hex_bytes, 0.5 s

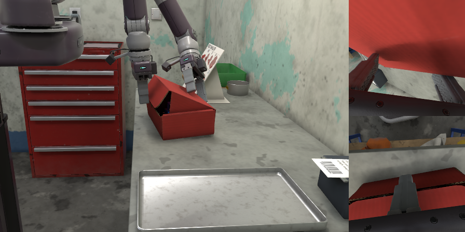R -87 271 953, 9 100 0, -23 2 97, 0. L 81 260 993, 17 73 -66, 44 54 72, 94. Base. Camera 358, 1 32 95, 100 -3 0

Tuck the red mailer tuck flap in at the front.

7ED7F774A800800800FFF8027F67FB8097F580A011800800800
